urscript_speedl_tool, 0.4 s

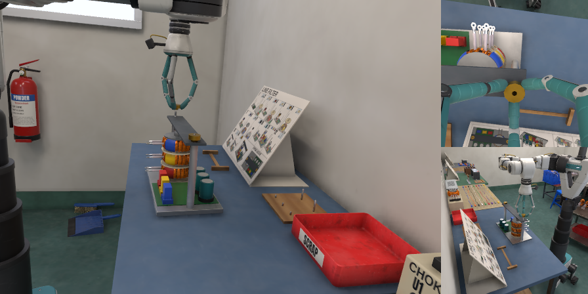R -121 160 994, 0 100 0, 19 0 98, 21, tips 0 -17 198, 15 8 199, -15 8 199. Base. Camera 373, 2 27 96, 100 -9 0

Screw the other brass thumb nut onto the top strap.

speedl(in_tool([0.000, 0.005, 0.019, 0.00, 0.00, 0.00]), a=5)
rq_move(245)
set_thumb([0.000, 0.000, 0.000])
set_index([0.000, 0.000, 0.000])
set_middle([0.000, 0.000, 0.000])
set_base([0.000, 0.000, 0.000])
